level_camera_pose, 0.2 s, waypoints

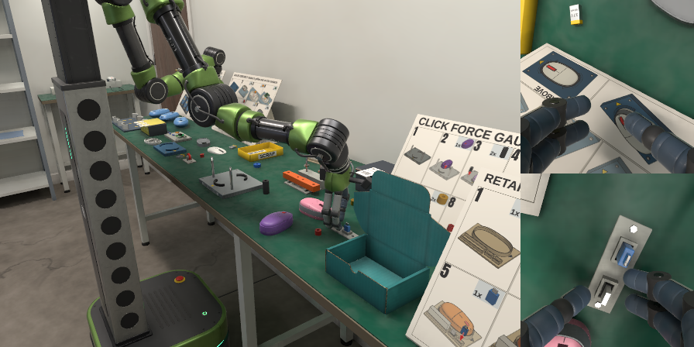R 169 479 929, 0 100 0, -51 0 -86, 27, tips 0 -22 145, 12 22 147, -12 22 147. L -175 373 1841, 35 88 -33, -63 48 61, 28, tips 0 23 145, 12 -22 146, -12 -22 146. Base. Camera 505, -2 35 94, 100 5 0
R542620482500600500449500414027t500500500i500500500m500500500 L456593710535588467437548561028t500500500i500500500m500500500 B500500500

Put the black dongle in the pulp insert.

R542620482500600500449500414018t500504501i500494500m500494500
